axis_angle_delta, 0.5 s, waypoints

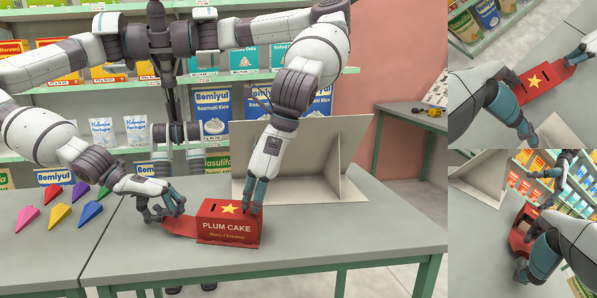R 622 37 21, 9 31 -95, 26 91 32, 22, tips 24 29 133, 25 88 135, 9 54 93. L 656 281 139, -58 -7 -81, -77 38 51, 119, tips 21 14 152, 30 -130 153, 6 -131 155. Base. Camera 1286 174 463, -94 4 -34, 7 100 -6

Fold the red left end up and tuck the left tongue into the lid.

right position: 0.2 0.3 0.0; rotation: 0.97 -0.23 -0.01 2.4; gripper: 2.2; thumb: 0.0 0.0 0.0; index: 0.0 0.0 0.0; middle: 0.0 0.0 0.0
left position: -0.1 0.0 -0.7; rotation: 0.08 0.99 -0.08 1.6; thumb: 0.0 0.0 0.1; index: 0.0 0.0 0.0; middle: -0.1 -1.0 -0.1
base: 0.0 0.0 0.0
